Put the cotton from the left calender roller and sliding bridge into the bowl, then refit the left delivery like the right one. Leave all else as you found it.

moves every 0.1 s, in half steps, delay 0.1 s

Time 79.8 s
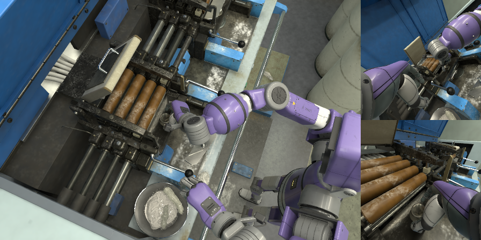C568 R486733345451587503507500600040t516509624i515584626m506543573r490541565e574705350 L505698273461588526550544426040t515483624i524428625m506429625r490460566e555713187

Rm500500501 Lt500495500
Lt500496500r500500501
Li500502500m500501500r499500500
Lt500493499i499504499m500503499r500500498
Lt500499500i500501500m500499500r500500499
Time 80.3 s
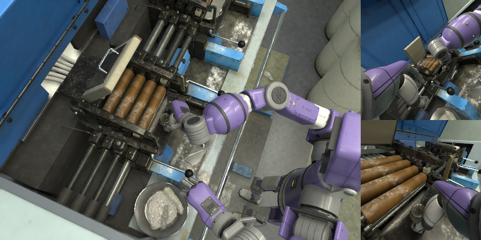C568 R486733345451587503507500600040t515509624i515584626m506543574r490541566e574705350 L505698273461588526550544426033t515478624i524430625m506431625r490460566e555713187

Li500498500r500500501
hold
Lr500500501
R500496500
R504480498
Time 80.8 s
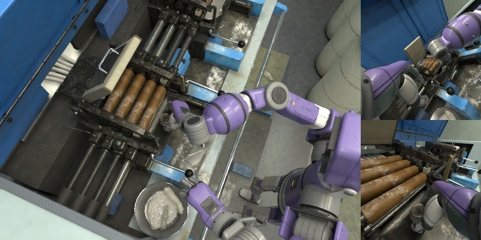C568 R486733345451587503507500600040t515509624i515584626m506543574r490541566e574705350 L505698273461588526550544426032t515477624i524430625m506430625r490460566e555713187

R512460497502498499500
R528454503507488501500
R545456513513478501500 L502502504
R558462522517472499500 L508512523498496495500
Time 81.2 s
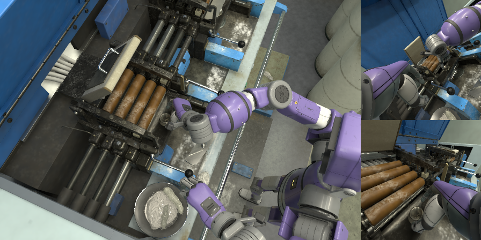C568 R488727345451587504503498600040t515509624i515584626m506543574r490541566e577702352 L505698273461588526550544426032t515477624i524430625m506430625r490460566e555713187

R564470526519468498500 L514524546493494490500
R564476526522468499500 L516534570491490484500
R564474526522468499500 L518544584492488482500
R562474527521468497500 L521550591491486480500
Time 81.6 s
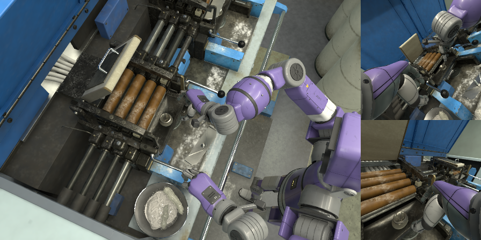C568 R501720349450587505481483597040t515509624i515584626m506543574r490541566e589696368 L508703281466592521556538426032t515477624i524430625m506430625r490460566e552708191

R562472527519468498500 L524550592490486478500e475446572
R564470526519466498500e574492559 L524550592490486478500
R562472525519468498500e576494552 L522548589491486480500
R562466525522468499500 L520548590491486480500
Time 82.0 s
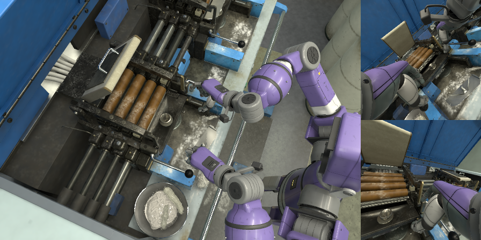C568 R515714355450586506459470586040t515509624i515584626m506543574r490541566e603694382 L513714300480597511568522431032t515477624i524430625m506430625r490460566e546698207

R560472526521468497500 L519554588490488478500
R561466530522468499500 L520558583491488480500
R561472528520468500500 L518564569493490484500
R559474524520468500500 L512572547495492489500
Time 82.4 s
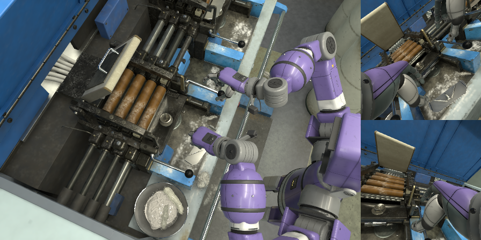C568 R528707361448585508440457568040t515509624i515584626m506543574r490541566e620696392 L518725318494600503577506437032t515477624i524430625m506430625r490460566e542692227

R554478522519468498500 L507576530498496495500e486512533
R547480521522468499500 L504564514499498498500
R541482519522468501500 L502546504
R536486521522468501500 L500528500
